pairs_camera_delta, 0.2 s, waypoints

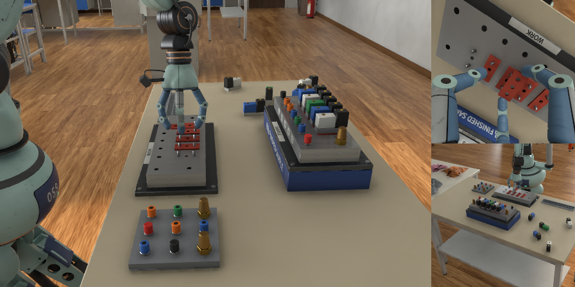R -82 -45 966, 3 97 25, -2 -25 97, 64, tips 0 -37 146, 36 20 146, -36 20 146. Base. Camera 1294, -2 -90 -44

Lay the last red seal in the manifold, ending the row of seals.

position x=+9 y=+24 z=-46 rotation rx=-0.5 ry=+0.1 rz=-0.1 grip=-15 thumb thumb_x=+0 thumb_y=+0 thumb_z=+0 index index_x=-4 index_y=-1 index_z=-1 middle middle_x=+5 middle_y=-1 middle_z=-1
